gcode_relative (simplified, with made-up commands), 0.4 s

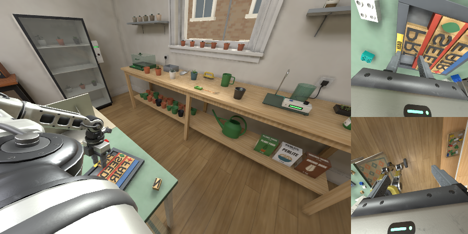R 312 -345 1241, 0 0 -100, 0 -100 0, 110. L 122 541 868, -25 -8 -97, 29 -96 0, 45. Base. Head 40 36. Camera 107 56 1375, 62 52 -59, 64 -77 0

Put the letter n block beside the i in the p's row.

T2 G91 G1 X28.8 Y-17.9 Z28.9 A0.5 B-1.6 C-11.1 S45.0
